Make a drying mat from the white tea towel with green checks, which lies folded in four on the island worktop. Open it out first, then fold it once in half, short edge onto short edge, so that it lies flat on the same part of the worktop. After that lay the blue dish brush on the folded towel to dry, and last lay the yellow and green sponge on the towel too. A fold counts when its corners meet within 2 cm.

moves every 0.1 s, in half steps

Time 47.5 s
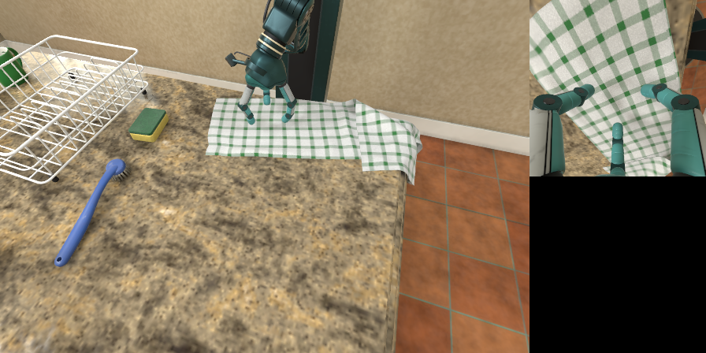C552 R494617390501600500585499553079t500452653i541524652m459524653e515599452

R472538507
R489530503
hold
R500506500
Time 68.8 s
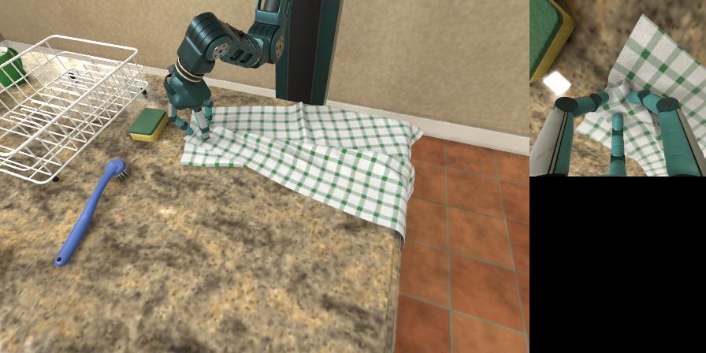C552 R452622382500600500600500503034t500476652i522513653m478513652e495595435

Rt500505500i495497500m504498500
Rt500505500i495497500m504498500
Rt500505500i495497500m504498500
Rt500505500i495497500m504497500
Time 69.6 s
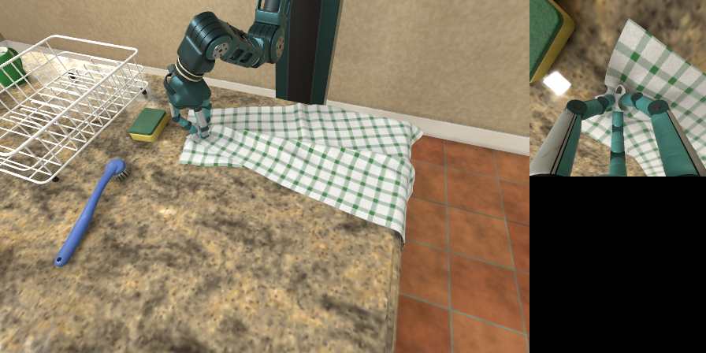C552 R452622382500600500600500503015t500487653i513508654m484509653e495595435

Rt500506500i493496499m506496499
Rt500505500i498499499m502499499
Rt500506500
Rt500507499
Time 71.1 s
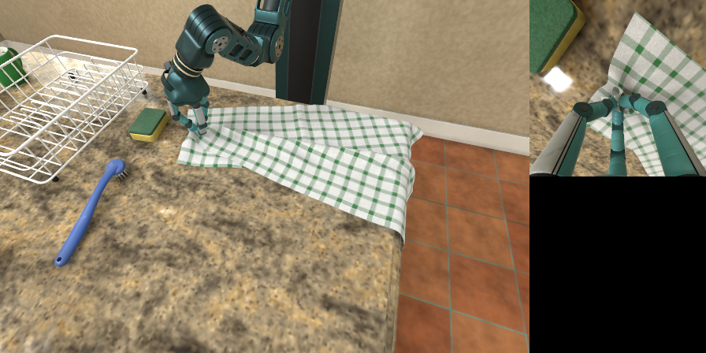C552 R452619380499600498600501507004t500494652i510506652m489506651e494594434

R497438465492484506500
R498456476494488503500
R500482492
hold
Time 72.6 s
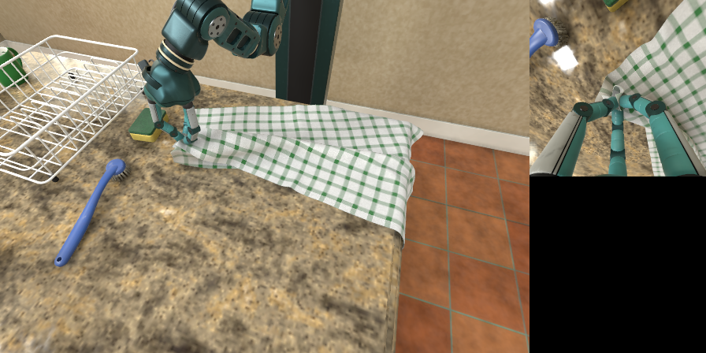C552 R451604355493599487595510531004t500494652i510506652m489506651e493581421

R496498425486480509500
R493512428483480512500
R490520431482480513500
R489530435481480515500
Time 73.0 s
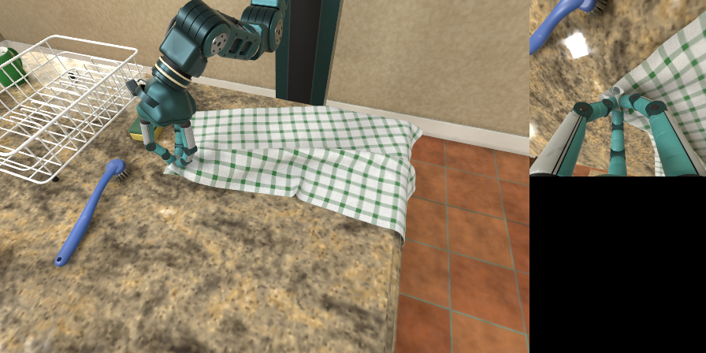C552 R449605340489597477588521542004t500494652i510506652m489506651e493578418

R488532437479482514500
R484536441481484515500
R480534446479484516500
R476532453479486516500
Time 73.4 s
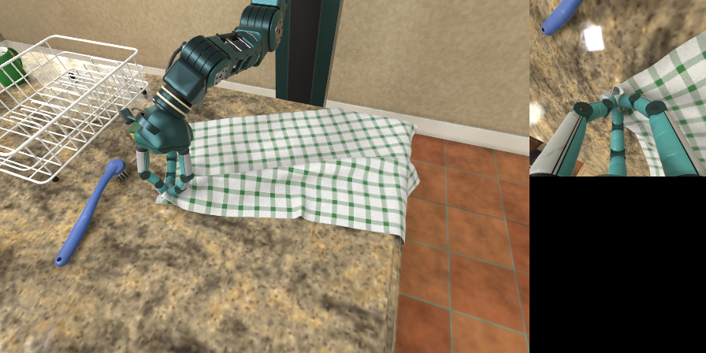C552 R446612327483591463580535549004t500494652i510506652m489506651e493578418

R470532459479490516500
R466528466479494516500
R465526470479494516500
R465522476481494515500
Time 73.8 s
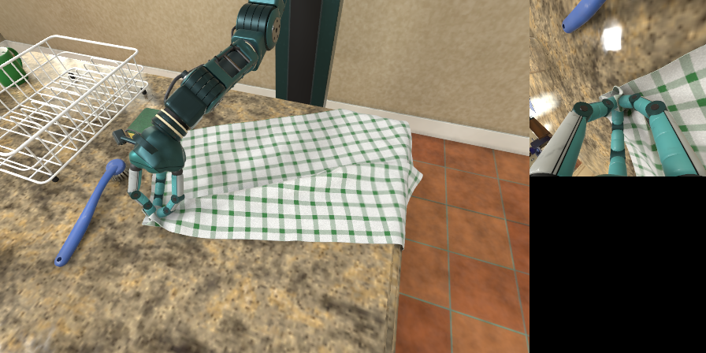C552 R440617319476583450572550548004t500494652i510506652m489506651e491576418

R471520478485494513500
R482514487490496507500
hold
hold
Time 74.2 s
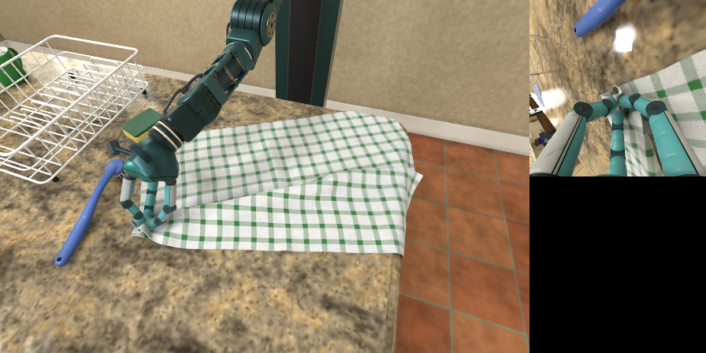C552 R436620316473578443568557546004t500494652i510506652m489506651e489573416

hold
hold
hold
hold
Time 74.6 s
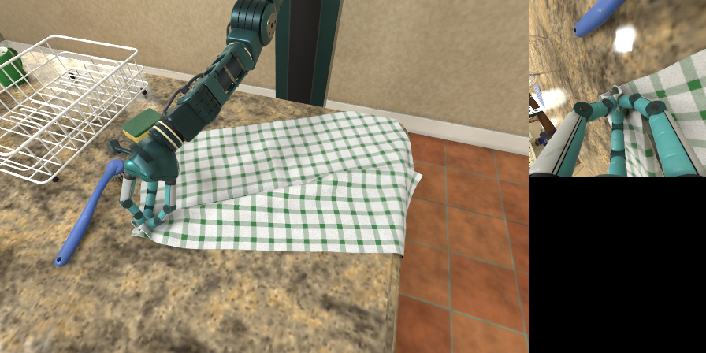C552 R436620316473578443568557546004t500494652i510506652m489506651e489573416

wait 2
Rt500522485i471483478m526485480
Rt500504494i488493492m510494493
Rt500489499i505503499m495503500
Rt500486500i509505500m492505501
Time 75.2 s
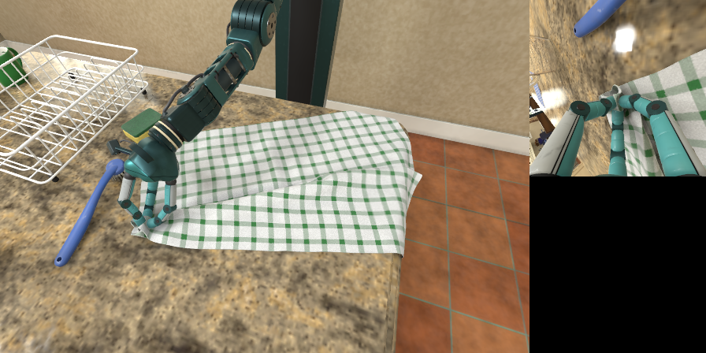C552 R436620316473578443568557546006t500490651i510506651m489506650e489573416

Rt500485502i511506502m491505503
Rt500492501i507504502m494504502
Rt500498500i502501501m498501501
Rt500501500
hold
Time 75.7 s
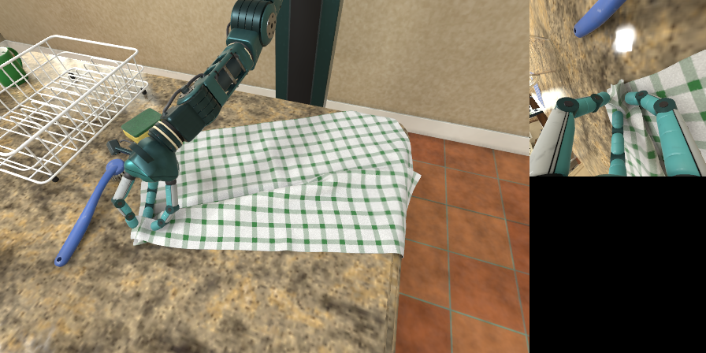C552 R436620316473578443568557546028t500478652i519511652m481511653e489573416

Rt500501500
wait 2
R500478506508502497500t500496500i504502500m496502500
R503454514518502492500t500497500i503502500m498501500
R509432522526500486500t500492500i507504500m493504500
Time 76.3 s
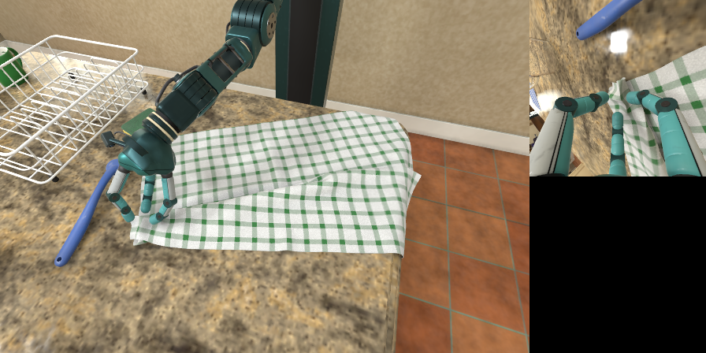C552 R436614318475583450570551549033t500475652i521512652m479512653e489573416

R517430535533498485500t500498500i502501500m498501500
R532446557536494484500t500494500i506503500m494503500
R545474578536488487500t500498500i502501500m498501500
R553498596536486487500t500493500i507504500m493504500
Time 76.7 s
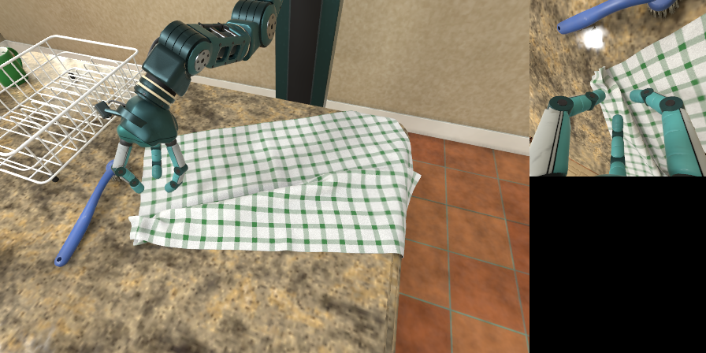C552 R443606331485594470571531563044t500470652i526515652m474515653e489574417

R555504600533488487500t500498500i502501500m498501500
R555508603531490487500t500493500i506503500m494503500
R555508600528490488500t500490500i509505500m491505500
R555508600526490489500t500485500i513508500m487508500
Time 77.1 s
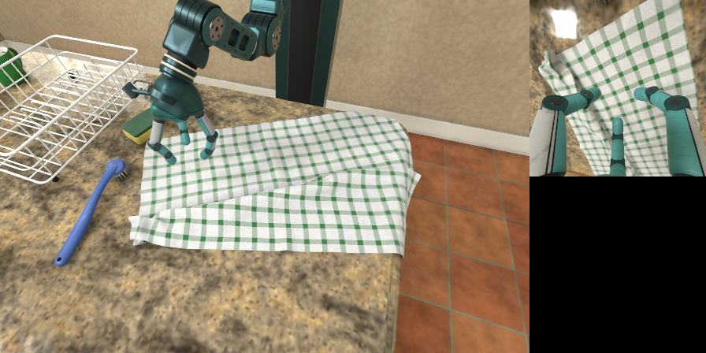C552 R455607352495599488567512573062t500460653i534519653m466519653e492584423

R553508596522492491500t500483500i516509500m484509500
R543508580518494492500t500487500i512507500m488507500
R531506558514496494500t500492500
R515504533
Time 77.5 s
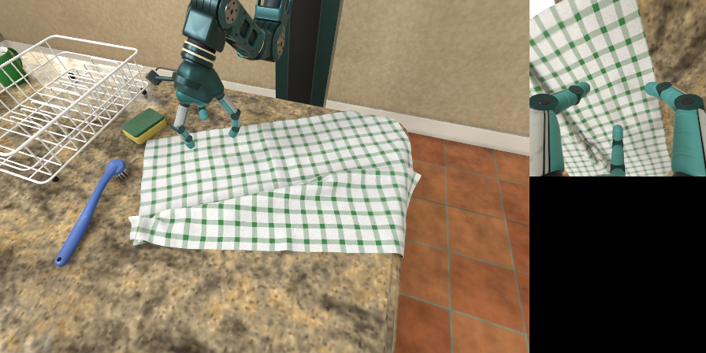C552 R463608367499600499564502577092t500445653i547527653m453527653e495590429

hold
hold
R499500499501502499500
hold
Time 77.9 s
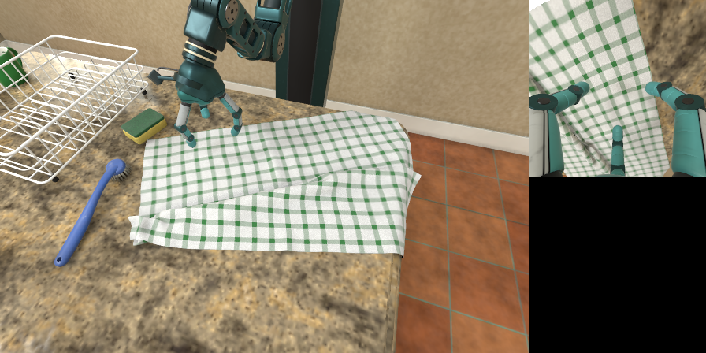C552 R463608368500600500565500576093t500445653i547527653m453527653e495591429

R500502497t500501500i499500500m501500500
R502512480500494500500
R504524457500490500500t500502500i499499500m501499500
R505532442500486500500t500504500i495497500m505497500
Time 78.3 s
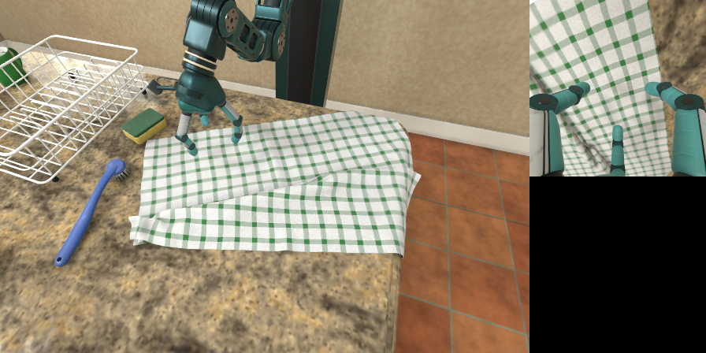C552 R464611362500600500561500579092t500446653i547527653m453527653e495590428

R505536439500486500500t500502500i498499500m501499500
R505542450500488500500t500504500i496498500m504498500
R504548466499492501500t500499500i501501500m499501500
R502544483t500499500
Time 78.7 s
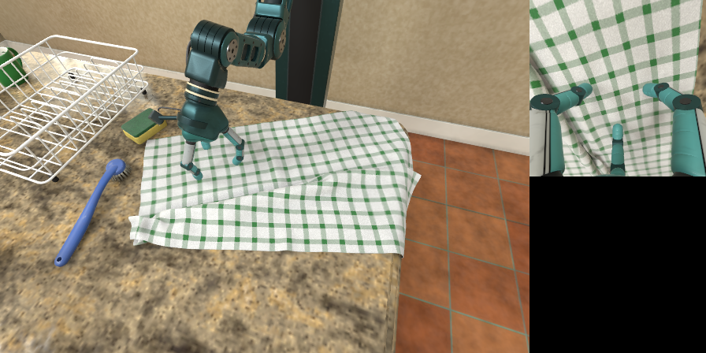C552 R465620353500600501555499584086t500448653i544525653m456525653e496587425

R504534496t500499500
R519518509
R535506521499502499500
R547506532500506500500
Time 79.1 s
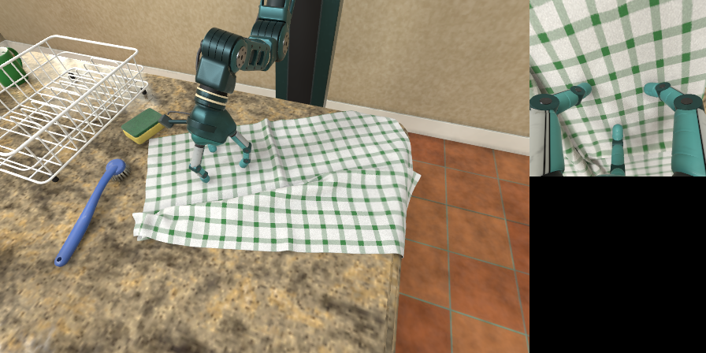C552 R469623355500600499556500583088t500448653i545526652m455526653e498590427

R548506539500508500500
R546506548501512499500
R542506555501514499500m499501500
R536506561503518500500
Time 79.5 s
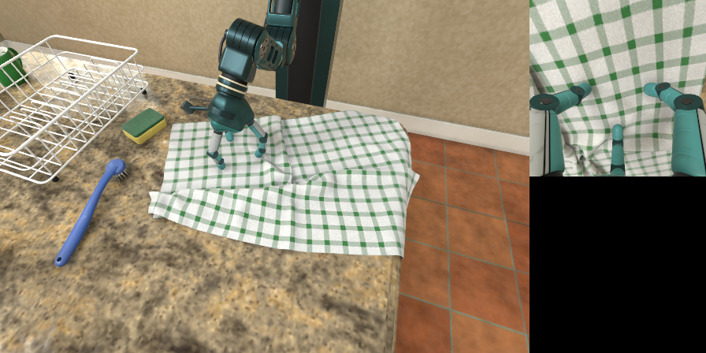C552 R478623365500600499562501578088t500448653i545526652m455526653e504596433

R534506564503520500500
R529506565501522499500
R528506567501522499500
R524506568503524500500
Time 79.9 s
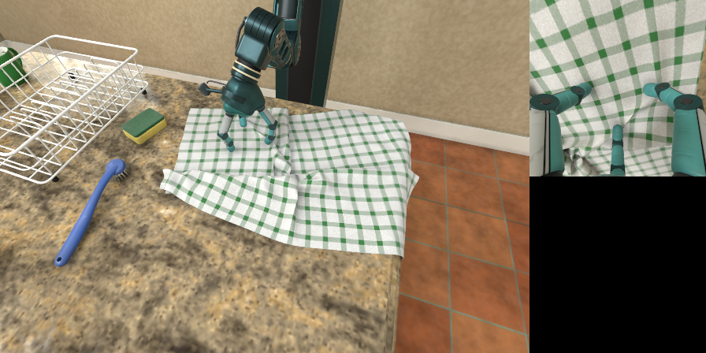C552 R483623377500600499573500568087t500448653i544525652m454526652e508602441

R521506569503524500500
R518506569500522500500i502501501
R517506570500522500500
R514506570501522499500i503502501
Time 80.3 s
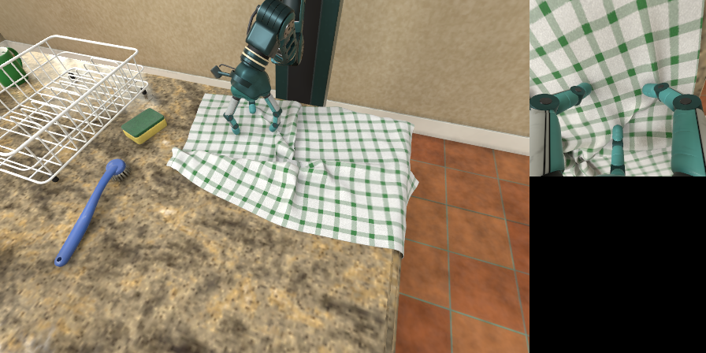C552 R486623389500600499582501557087t500448653i543525652m454527652e511607450

R511506570501522499500
R510506566501520499500i505503501
R509506558503518500500
R506506535
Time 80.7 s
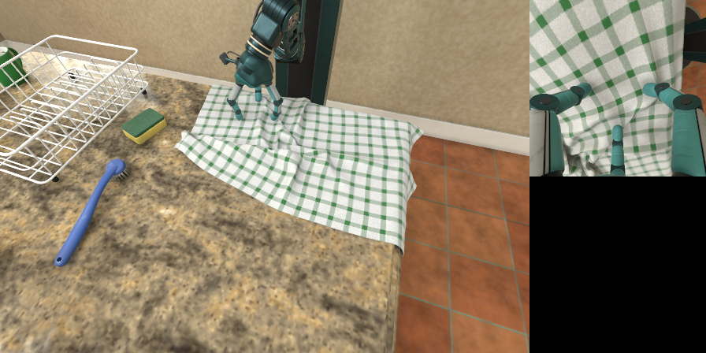C552 R489623403500600500590500544088t500448653i545526653m454527652e513610457

R502506515500504500500i505503500m501499500
hold
hold
hold
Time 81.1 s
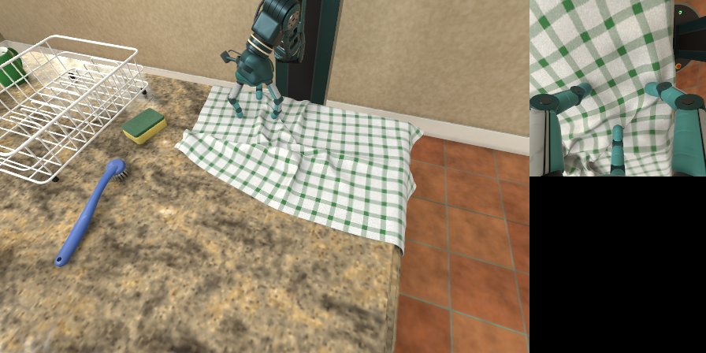C552 R489623403500600500590500544090t500448653i547527652m454527652e513610459

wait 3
Ri502501501m502499500
Ri501501501
hold
hold
R499502501m502499500
R497486497494496503500t500505500i496498500m505497500
R494466492487492505500t500508500i493496500m507496500
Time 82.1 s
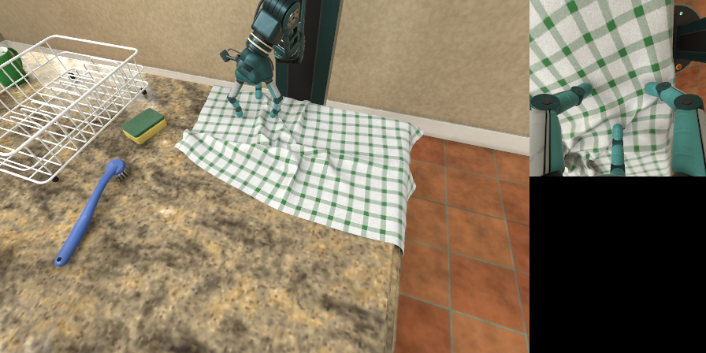C552 R488621403499600498589502545084t500450653i545526653m458524652e513610458

R488442481482488508500t500512500i490494500m510494500
R479430467481486509500t500512500i490494500m510494500
R468444443487494505500t500512500i489494500m510494500
R457466425496504502500t500511500i489494500m510494500
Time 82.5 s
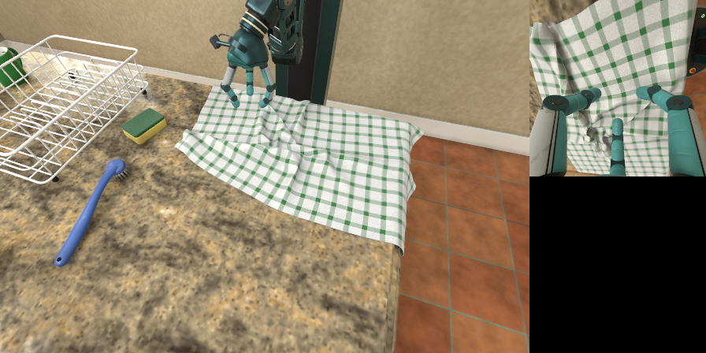C552 R483609394495599488586510550056t500465653i533519653m469518652e511607451

R450486413504510498500t500506500i491495500m504498500
R448498411507514495500t500504500m504498500
R448502411508514494500t500503499i497498499m503498499
R450502413510512495500t500507498i493496497m509495497
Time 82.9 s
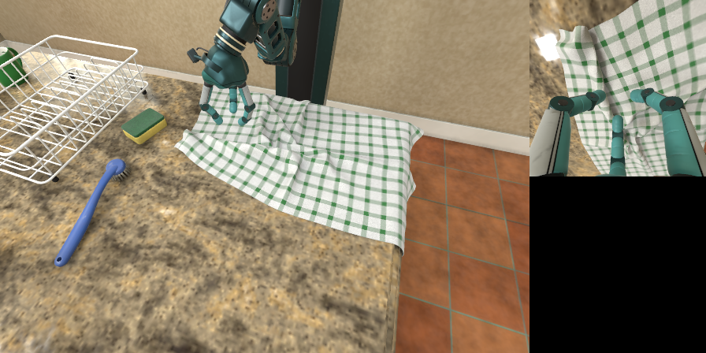C552 R473609376498600494590505543042t500471652i526515652m474515652e505598436

R451502414508510497500t500501500i498499500m501499500
R453504418508508497500t500498501i501500501
R461502434506506497500
R473500453503506500500
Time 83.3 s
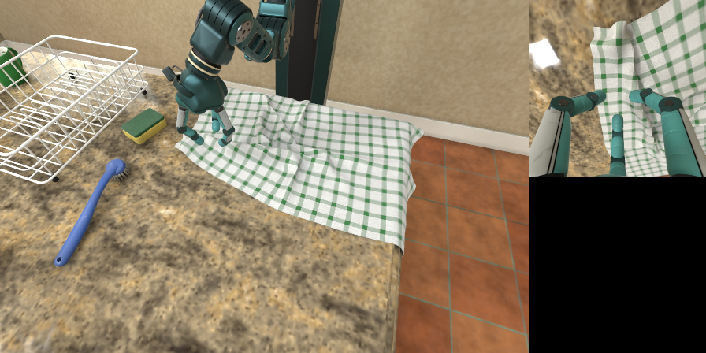C552 R464609361500600500592500538041t500471653i525514653m475514652e499586423

R486500476500504500500
R497500492
hold
R500502500
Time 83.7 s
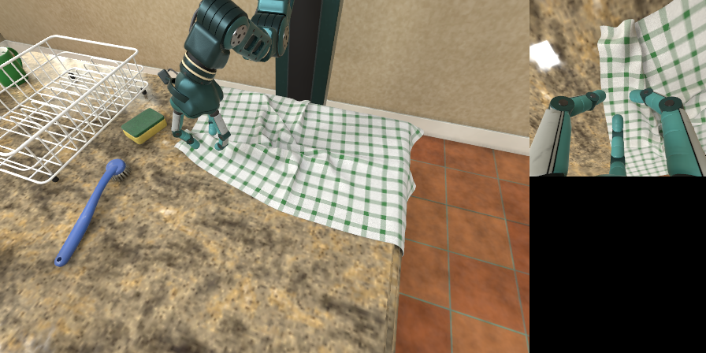C552 R463609359500600500593500537042t500471653i525515653m475514652e497583421

R500506500
R496524499
R493540499
R494532500
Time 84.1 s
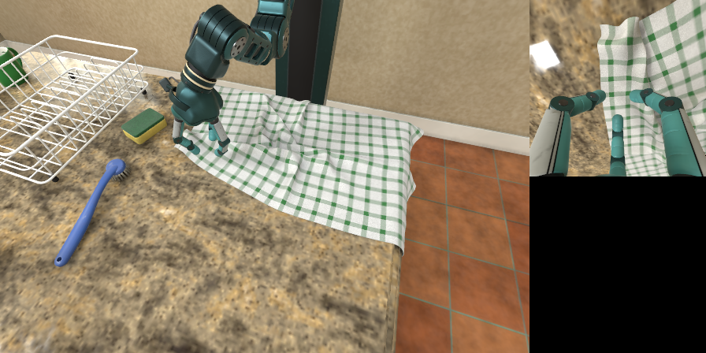C552 R462614359500600500593500537042t500471653i525515653m475514652e498584422

R499516501
R497524500
R497542500
R497544500
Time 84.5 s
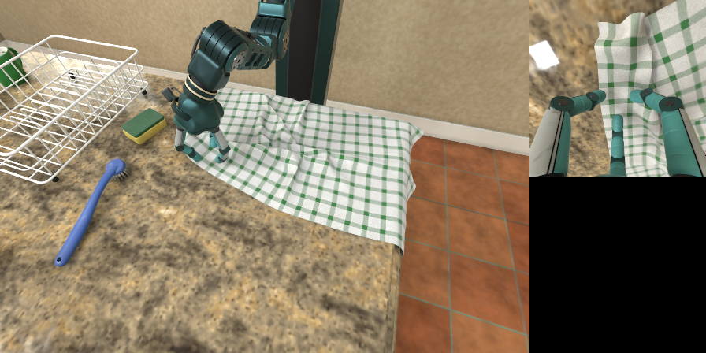C552 R462620359500600500593500537042t500471653i525515653m475514652e498586424

R500532500
R500518500
hold
hold
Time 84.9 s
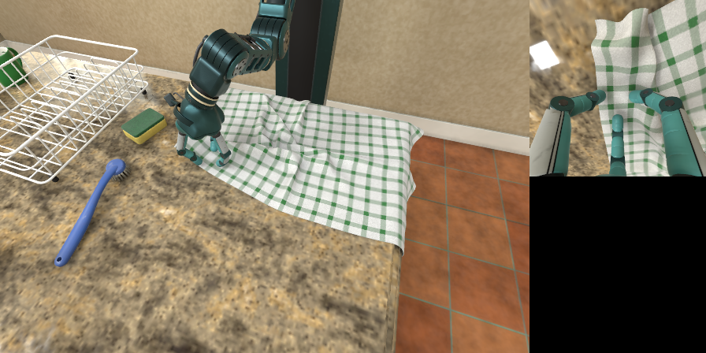C552 R462623359500600500593500537041t500471653i524514652m475514652e498587424

hold
Rt500503500i499499501m502499501
Rt500506500i497498501m504498501
Rm504498500
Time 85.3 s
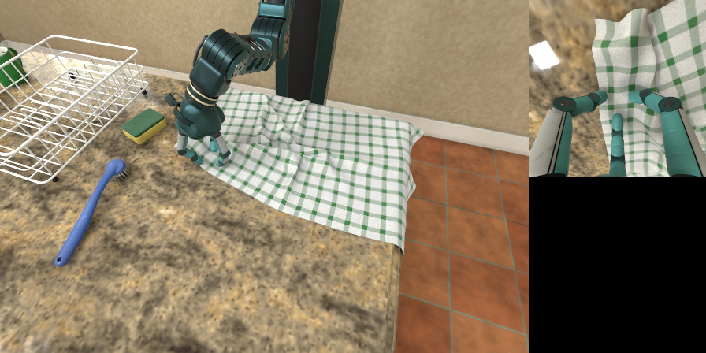C552 R462623359500600500593500537036t500475653i523513652m477513653e498587424

Rt500506500i496498501m505497500
Rt500506500i496498500m505497500
Rt500505500i496498500m505497500
Rt500505500i496498501m505497500
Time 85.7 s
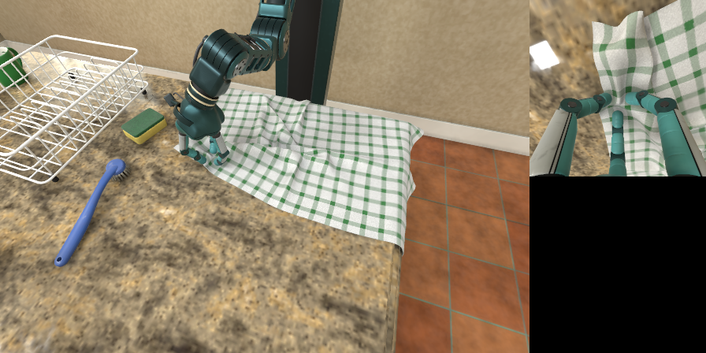C552 R462623359500600500593500537025t500481653i519511652m482511653e498587424

Rt500505500i497498501m505497500
Rt500505500i497498501m505497500
Rt500505500i496498501m505497500
Rt500505500m505497500
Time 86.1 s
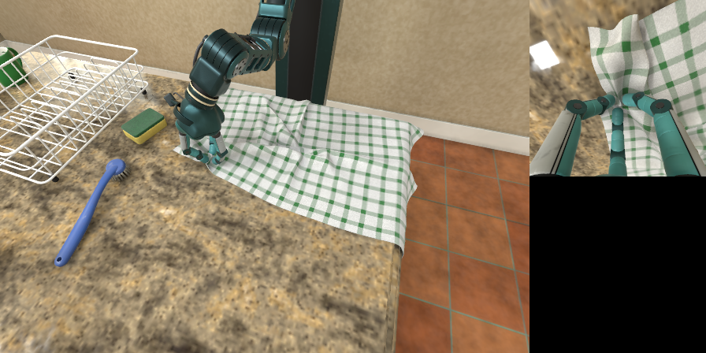C552 R462623359500600500593500537013t500487653i514508652m487507653e498587424

Rt500505500i496498500m505497500
Rt500506500i496497500m505497500
Rt500506499i495497500m506497499
Rt500507499m502499499
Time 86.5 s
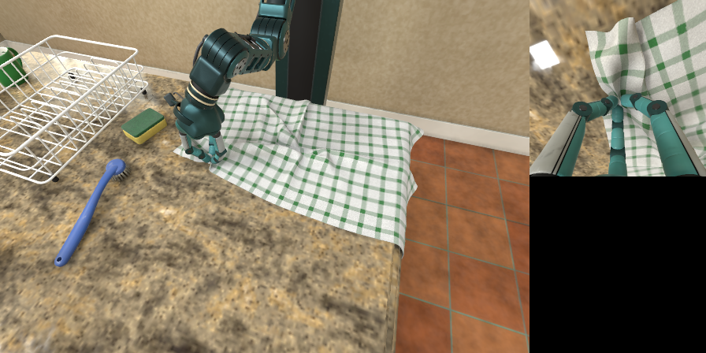C552 R462622359500600500593500537007t500491653i512507653m490506654e498587424

Rt500507499i499500500
Rt500507499i500500499
Rt500507496i491495495m511494495
Rt500517488i477487485m524486484
Rt500526480i466480473m535480471
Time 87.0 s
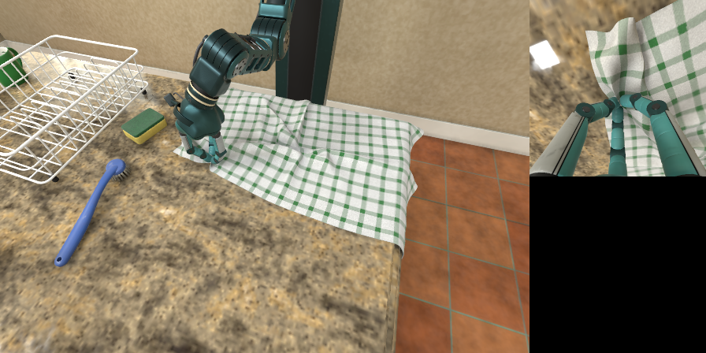C552 R462623359500600499593500537002t500496652i511506652m491505653e498587424

Rt500529478i463479469m537479467
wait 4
R495486493501492499500
R492466485500486500500
R488452472499482501500
